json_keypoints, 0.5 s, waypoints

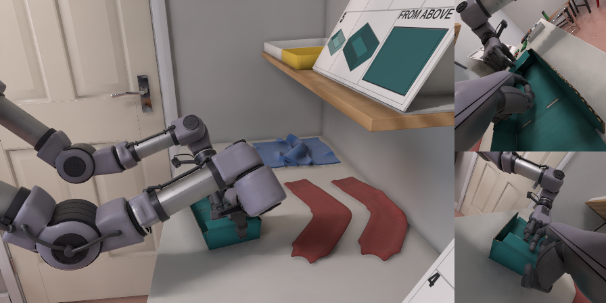R 613 -111 41, 3 27 -96, 7 96 27, 13, tips 16 28 108, 23 67 107, 5 44 74, -11 40 66, -27 37 60. L 617 37 1, 19 -15 -97, -2 99 -16, 0, tips 32 -78 95, 27 -111 121, 5 -40 64, -11 -37 58, -27 -36 55. Base. Camera 412 -790 490, 25 90 -35, 95 -29 -6
{"right": {"points": [609.4, -143.3, 157.0, 611.6, -126.8, 37.0, 613.7, -95.3, 45.9], "thumb": [15.7, 27.5, 108.4], "index": [22.8, 66.7, 107.1], "middle": [5.0, 43.8, 74.2], "ring": [-11.3, 40.0, 66.0], "little": [-27.0, 37.4, 59.8]}, "left": {"points": [594.7, 55.0, 117.5, 616.9, 47.0, -0.6, 617.3, 27.2, 2.5], "thumb": [32.3, -78.0, 94.6], "index": [26.5, -110.7, 120.5], "middle": [5.0, -40.4, 64.0], "ring": [-11.2, -37.5, 58.2], "little": [-26.8, -36.2, 54.5]}, "base": [0.0, 0.0, 0.000]}

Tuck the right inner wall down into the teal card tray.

{"right": {"points": [607.8, -125.8, 145.2, 607.3, -135.8, 24.7, 609.6, -106.9, 25.8], "thumb": [15.6, 31.5, 108.3], "index": [22.8, 66.1, 110.3], "middle": [5.0, 43.9, 74.8], "ring": [-11.5, 39.9, 66.1], "little": [-27.3, 37.4, 59.1]}, "left": {"points": [586.7, 44.1, 88.7, 607.2, 47.2, -29.9, 607.9, 27.3, -28.6], "thumb": [32.3, -78.1, 94.4], "index": [24.7, -92.8, 125.9], "middle": [5.0, -40.1, 64.3], "little": [-26.6, -36.3, 54.6]}, "base": [0.0, -0.1, 0.000]}
